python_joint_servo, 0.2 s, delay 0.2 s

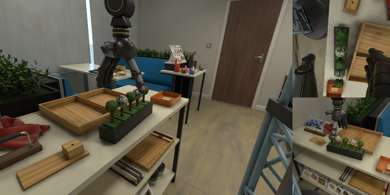R joints 44 54 -1 126 -42 -1 12, 394 -332 208, 0 -1 -100, 97 -26 0, 152, tips 0 -93 176, 30 91 178, 0 91 178, -30 91 178. Torso joints 850. Camera 175 214 364, 19 -92 -34, -97 -22 4
arm.servo_j([0.762, 0.950, -0.020, 2.203, -0.729, -0.021, 0.217])
arm.gripper.move(0.152)
arm.move_thumb(0.000, -0.093, 0.176)
arm.move_index(0.030, 0.091, 0.178)
arm.move_middle(0.000, 0.091, 0.178)
arm.move_ring(-0.030, 0.091, 0.178)
torso.move(0.850)

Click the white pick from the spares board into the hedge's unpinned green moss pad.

arm.servo_j([0.824, 0.868, 0.045, 2.235, -0.733, 0.052, 0.200])
arm.move_thumb(0.000, -0.094, 0.175)
arm.move_middle(0.000, 0.090, 0.178)
